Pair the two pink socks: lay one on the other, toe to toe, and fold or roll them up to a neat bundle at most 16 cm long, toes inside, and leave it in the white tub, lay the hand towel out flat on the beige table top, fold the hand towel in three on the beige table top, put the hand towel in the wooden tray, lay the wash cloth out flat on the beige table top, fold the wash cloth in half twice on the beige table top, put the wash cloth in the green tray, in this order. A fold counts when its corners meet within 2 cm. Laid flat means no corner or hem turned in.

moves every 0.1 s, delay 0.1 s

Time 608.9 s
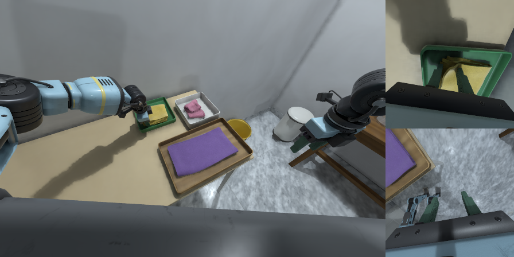C552 R588596299500600500599500514055e641540243 L435639366492597525468474591033e403548297 E503552

hold
L500503499501500500500e498504499
hold
L500502499500500500504
hold
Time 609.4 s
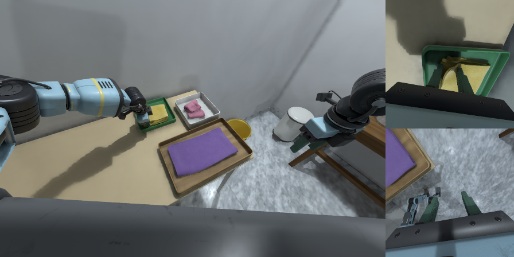C552 R588596300500600500599500514055e641540243 L435639366491596527468471590034e402548296 E503552

L500503499499500500497
hold
hold
L500502500
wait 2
L500500499
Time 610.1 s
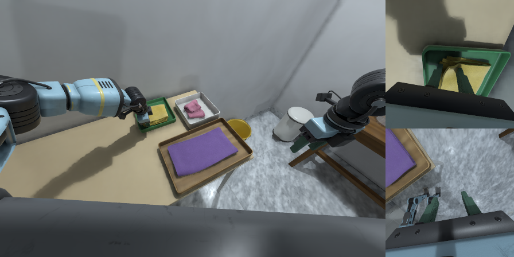C552 R588596300500600500599500514055e641540243 L435639366491596527468472590034e402548296 E503552

L500497498
L500492497
L500487496
L501484496
L501484497
